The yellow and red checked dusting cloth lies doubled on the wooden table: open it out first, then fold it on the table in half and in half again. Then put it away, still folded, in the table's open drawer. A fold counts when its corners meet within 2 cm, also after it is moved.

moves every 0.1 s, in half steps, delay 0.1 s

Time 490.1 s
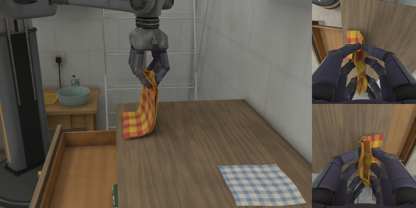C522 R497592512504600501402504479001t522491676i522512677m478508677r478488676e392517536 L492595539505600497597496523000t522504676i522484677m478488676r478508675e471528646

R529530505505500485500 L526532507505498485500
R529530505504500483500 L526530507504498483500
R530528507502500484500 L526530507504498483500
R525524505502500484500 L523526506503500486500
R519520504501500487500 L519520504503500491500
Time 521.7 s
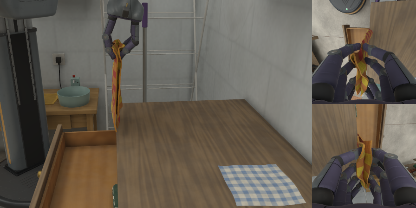C522 R471565506482598500402483489001t522491676i522512677m478508677r478489676e378507520 L470569534483598493598517510000t522504676i522484677m478488676r478507675e472520644

R578498509503500467500 L576496511504498469500
R575500509504500466500 L575500509505498468500
R575500509504500466500 L572500508504498466500
R574504507503500467500 L572500508503500467500
R576504508503502467500 L575502509504500469500
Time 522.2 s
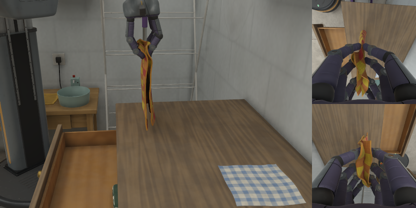C522 R493565509512599504401512489001t522491676i522511677m478508677r478489676e381509523 L492569537513599496598487512000t522504676i522484677m478489676r478507675e474512644

R578504509503502467500 L576502511505498471500
R578506509502500470500 L575504509503498472500
R576508508502500470500 L575506509503498472500
R575510509503500472500 L573510510503500472500
R569510508503500475500 L566510507503500475500
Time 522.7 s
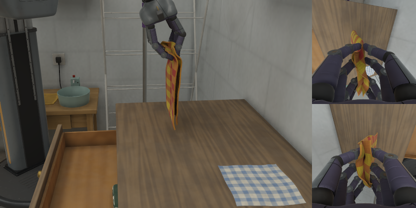C522 R513566511536593506407536490001t522491677i522511677m478508677r478488676e386512528 L512569539537593500592464513000t522504676i522484677m478489676r478507675e474508645

R562512508502502477500 L561510506503498479500
R548522505500502481500 L547520506502500482500
R530532502500500486500 L527532504501500487500
R496530498499500498500 L494530499500500500500
R470520493499500513500 L468522495499502513500
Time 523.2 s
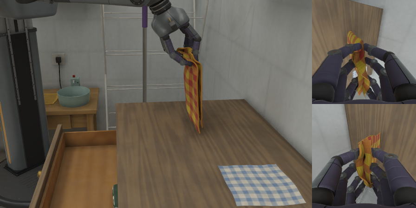C522 R528572513552585508415552491001t522491677i522511677m478508677r478489676e392516536 L527575541552585502585448512000t522504676i522484676m478489676r478507675e474508644

R457514492498500518500 L455516493498502518500
R453514494498500518500 L453516494498500518500
R453516494498500518500 L456516495498500518500
R455518493498498516500 L456518495499502517500
R457522492499498513500 L459522496500502512500
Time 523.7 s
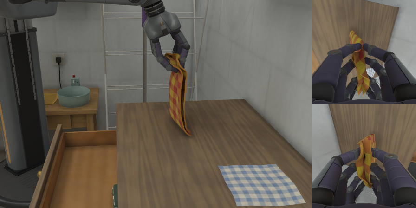C522 R516577511538592505408538490001t522491676i522511677m478508677r478489676e388516532 L515580539538593499592463512000t522504676i522484677m478489676r478507675e474512644

R458524494499500510500 L458526494500500507500
R459528496500500507500 L461530494500500507500
R461532494500500504500 L463534495
R463536495 L466534496499502503500
R466534496 L467534497
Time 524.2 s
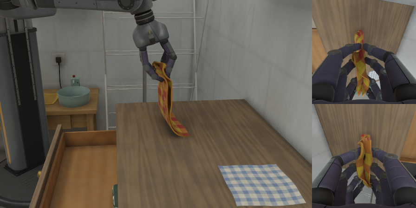C522 R505585510532595505406532490001t522491676i522511677m478508677r478489676e380520524 L504588537532595499594469512000t522504676i522484677m478489676r478507675e473516643

R466536496 L467536497500500500500
R466534496502498499500 L467536497501500497500
R471532495501498497500 L472532497501500494500
R478526495500500496500 L478526495
R487516499 L487514499
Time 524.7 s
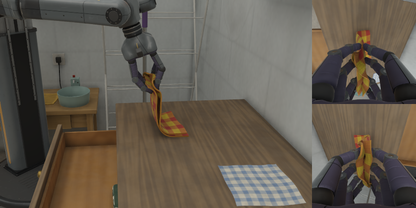C522 R497594508533594505406533489001t522491676i522511677m478508677r478489676e370526518 L495598536534594499594467511000t522504676i522484677m478489676r478507675e472520642

hold
hold
hold
L500500500
hold
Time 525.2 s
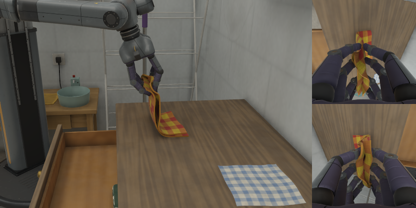C522 R496596509534594505407534489001t522491676i522511677m478508677r478489676e368528517 L495599536534594499594467511000t522504676i522484677m478489676r478507675e471521642

hold
hold
hold
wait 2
R486514497501498494500e476520492 L487512499500500493500
R473528496502498489500 L473528498501498487500
